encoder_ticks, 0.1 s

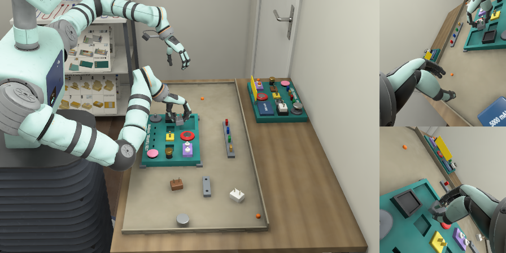R joints 62 8 -51 98 54 -126 102, 490 76 872, 8 -7 -99, 98 17 7, 23, tips 13 21 104, 18 56 105, 4 56 105. L joints 33 91 -22 114 107 -60 18, 485 341 946, 0 0 -100, -85 53 0, 47, tips 12 -9 104, 18 -69 105, 3 -69 105. Torso joints 205. Base. Camera 513 -1069 1670, 1 81 -59, 100 -2 -1
2755,2135,1465,3165,2659,618,3213,23,13,21,104,18,56,105,4,56,105,2427,3086,1795,3341,3265,1361,2248,47,12,-9,104,18,-69,105,3,-69,105,205,0,0,2048

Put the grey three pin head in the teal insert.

2701,2088,1470,3197,2643,473,3326,8,14,41,98,17,44,101,4,48,102,2428,3086,1794,3341,3264,1360,2249,48,12,-9,104,18,-69,105,3,-69,105,205,0,0,2048
